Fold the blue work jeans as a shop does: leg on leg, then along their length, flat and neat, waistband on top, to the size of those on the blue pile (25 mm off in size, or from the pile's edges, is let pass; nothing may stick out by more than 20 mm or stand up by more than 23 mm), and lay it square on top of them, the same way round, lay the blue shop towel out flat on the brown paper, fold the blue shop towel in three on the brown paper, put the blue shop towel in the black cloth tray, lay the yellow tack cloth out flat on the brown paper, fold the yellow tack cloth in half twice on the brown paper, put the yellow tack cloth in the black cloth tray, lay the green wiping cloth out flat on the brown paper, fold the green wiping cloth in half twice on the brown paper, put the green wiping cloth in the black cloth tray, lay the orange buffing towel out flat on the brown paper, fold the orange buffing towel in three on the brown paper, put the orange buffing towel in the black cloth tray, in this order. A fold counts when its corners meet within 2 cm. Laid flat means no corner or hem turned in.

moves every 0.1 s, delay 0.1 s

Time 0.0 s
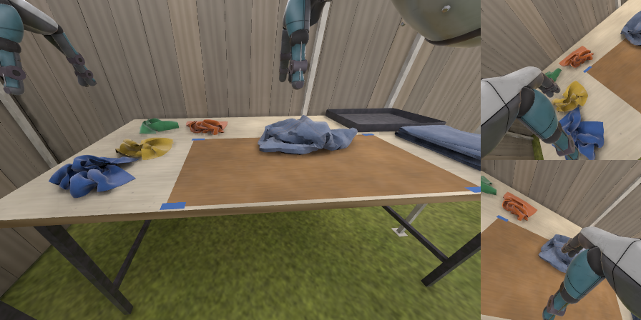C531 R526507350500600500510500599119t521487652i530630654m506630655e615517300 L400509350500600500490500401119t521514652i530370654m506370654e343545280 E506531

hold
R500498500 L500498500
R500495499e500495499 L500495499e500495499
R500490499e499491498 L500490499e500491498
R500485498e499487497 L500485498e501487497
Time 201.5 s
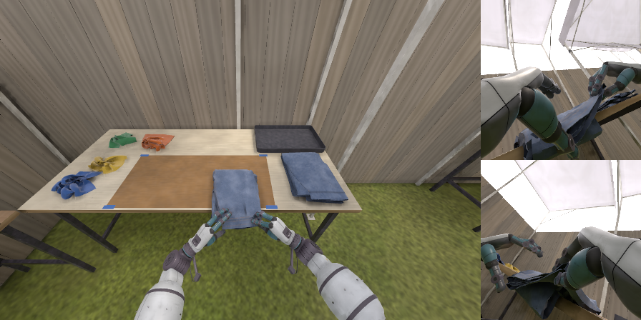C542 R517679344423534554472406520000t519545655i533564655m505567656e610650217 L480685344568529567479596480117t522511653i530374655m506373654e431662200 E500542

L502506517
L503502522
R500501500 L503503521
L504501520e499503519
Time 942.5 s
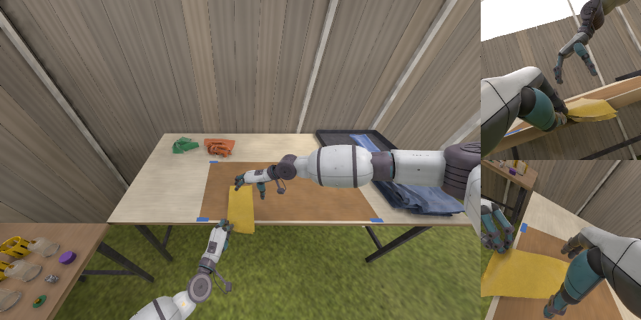C542 R510664373486599507408485536114t521491653i530625655m506625655e632565312 L486686340535558574500579438000t518452653i530438655m506436654e388649205 E500542

R506501479503512508500e525536461
R506501481504512508500e522538459
R505502481504511507500
R505502482504511507500e514538458
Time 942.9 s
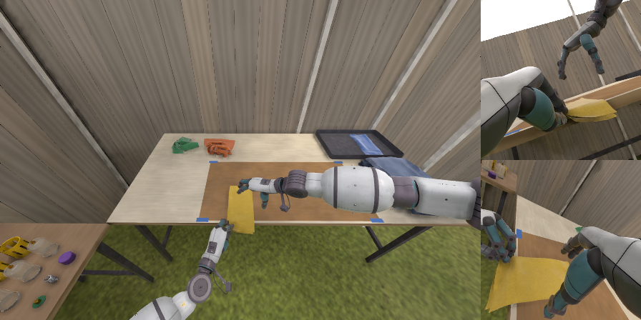C542 R512663363477596514418473551114t521491653i530625655m506625655e642578296 L486686340535558574499579438000t518452653i530438655m506436654e388649205 E500542

R505502482504511507500e512534458
R505502482504511507500e509533458
R505503481504512507500e507533457
R505502481504512507500e505531458
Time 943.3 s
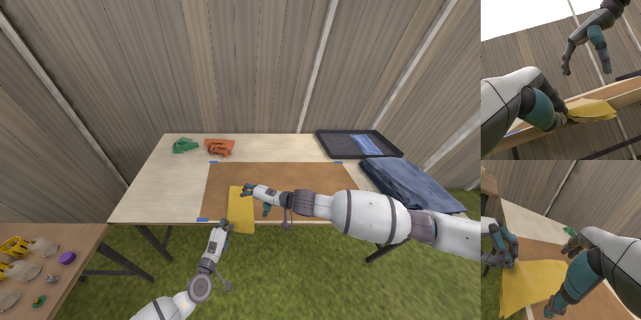C542 R514663356470593523431462561114t521491653i530625655m506625655e648593278 L486686340535558574499579438000t518452653i530438655m506436654e388649205 E500542

R505502481505512507500e503529457
R505503480505513507500e501527457
R505503479505514508500e499525458
R505504478505514508500e498523460
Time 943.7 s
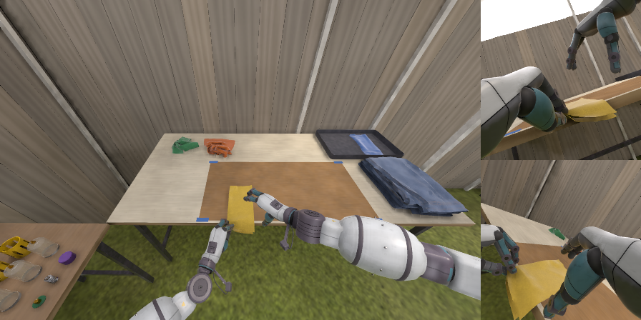C542 R516663348466587535448452570114t521491653i530625655m506625655e649605260 L486686340535558574500579438000t518452653i530438655m506436654e388649205 E500542

R503508479506513508500e495525461
R500515479508511508500e490528462
R498522479510510508500e485532459
R497525480511510508500
